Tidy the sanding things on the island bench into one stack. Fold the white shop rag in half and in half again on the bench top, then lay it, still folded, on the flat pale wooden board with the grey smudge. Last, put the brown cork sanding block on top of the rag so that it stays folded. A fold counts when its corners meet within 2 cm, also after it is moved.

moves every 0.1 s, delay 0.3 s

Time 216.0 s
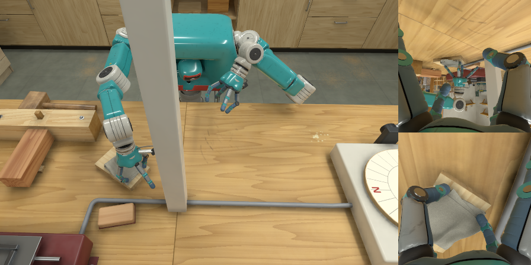C549 R448686369505600493433498426060t500463623i596500608m500537623r404500608e423643441 L518658425448573455585548479071t500543623i596500608m500458623r408500612e602664453

Rt500501500m500499500r501500500
R500499500t500507499i498500501m500492498r501500501
Rt500502500i500500499m500498500r499500499
R500500501t500501500m500498500
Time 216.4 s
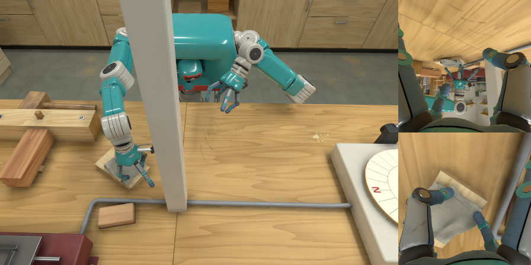C549 R448683369505600494434498425045t500470622i596500609m500529622r404500609e428640442 L518658425448573455585548479071t500543623i596500608m500458623r408500612e602664453

R500501501t500505499i502500499m500492498r502500502
R499503500t500501500i503500497m500499500r499500500
R500504501t500506499i502500499m500492498r502500502
Rt500500501i502500498m500501501r500500499
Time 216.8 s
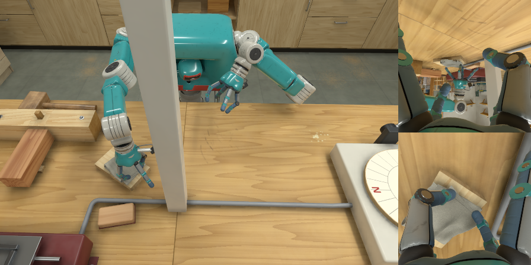C549 R448683369505600494434498425039t500473622i593500612m500526622r405500609e429640442 L519658425448573455585548479071t500543623i596500608m500458623r408500612e602664453

R499500501t500498501m500504502r499500499
Ri501500499
Ri503500497
Rr497500497
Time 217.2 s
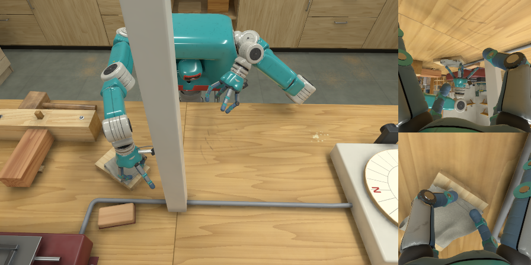C549 R448685369505600494434498425029t500478622i595500609m500520621r407500611e427641442 L518658425448573455585548479071t500543623i596500608m500458623r408500612e602664453

hold
R500500501499499499500i502500498
R500502501r497500497
R499504501
R501502501
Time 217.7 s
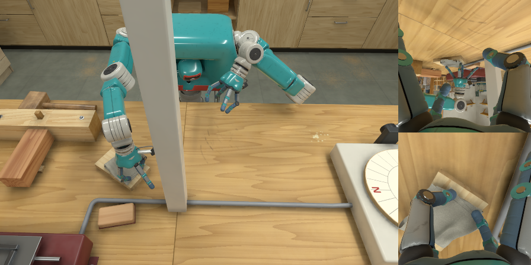C549 R447685368505600494434498425037t500475623i594500610m500525623r406500610e428641442 L518658425448573455585548479071t500543623i596500608m500458623r408500612e602664453

R500501501
Ri502500498
hold
hold
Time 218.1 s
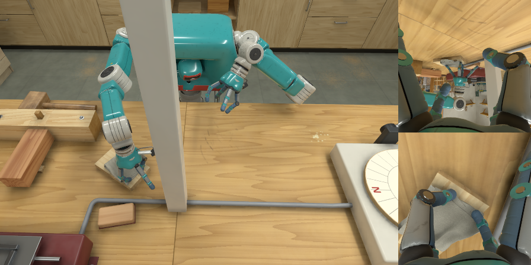C549 R448686368506600493434498425037t500475623i594500611m500525623r406500610e424644441 L519658425448573455585548479071t500543623i596500608m500458623r408500612e602664453

R501499501i502500498
R501501501
R501502501
R500503501i502500498
R500503500
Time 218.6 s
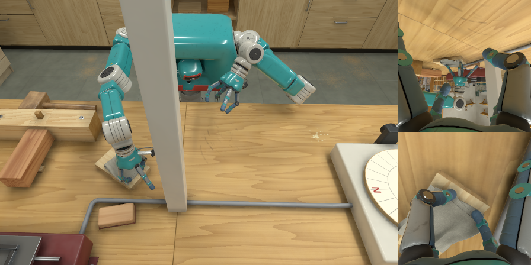C549 R447687368506600493434498425037t500475623i593500612m500525623r406500610e424644441 L518658425448573455585548479071t500543623i596500608m500458623r408500612e602664453

Ri502500498
R500502500t500499501i502500498
hold
hold
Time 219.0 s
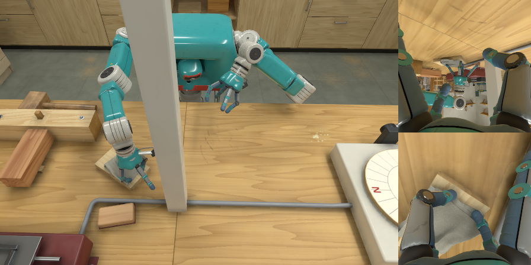C549 R448687369506600493434498425037t500475622i592500613m500525623r406500610e424644441 L518658425448573455585548479071t500543623i596500608m500458623r408500612e602664453

R500499500i504500497
Rt500499501
hold
Ri503500497
R500499501i503500497
